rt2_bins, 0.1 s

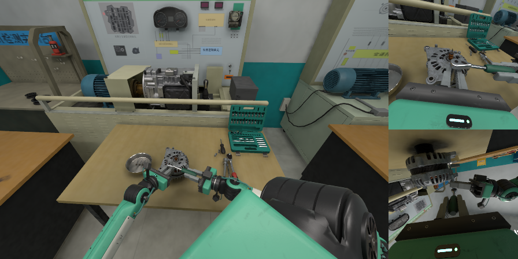R 449 -320 150, 92 39 -6, -39 92 0, 21. L 543 -278 132, 32 -90 -30, -94 -34 0, 12. Camera 117 -60 735, 59 -52 -62, -67 -75 0

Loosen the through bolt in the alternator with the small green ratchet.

0 128 128 128 128 128 127 255 128 128 128 128 128 128 232
